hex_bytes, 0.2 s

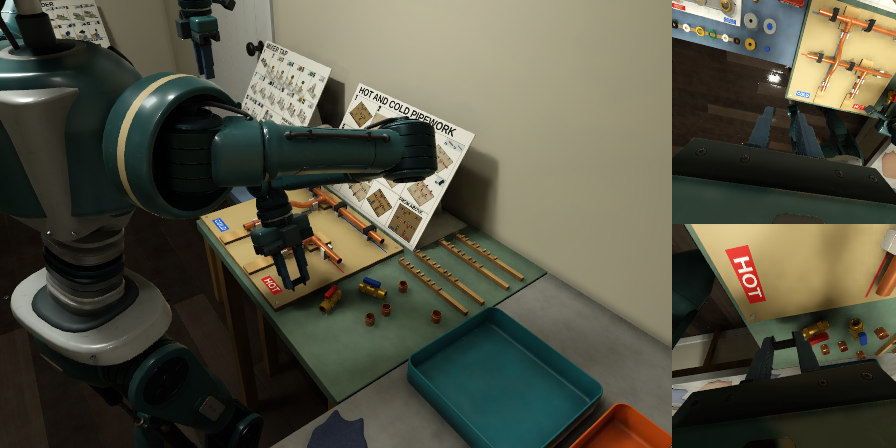R -77 619 686, 27 90 -34, 78 0 62, 30. L -296 320 1059, 0 100 0, 57 0 -82, 30. Base. Camera 683, 0 58 82, 100 -1 0

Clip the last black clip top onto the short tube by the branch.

88B96B73781880382DFFC800800800800800800B96800800800
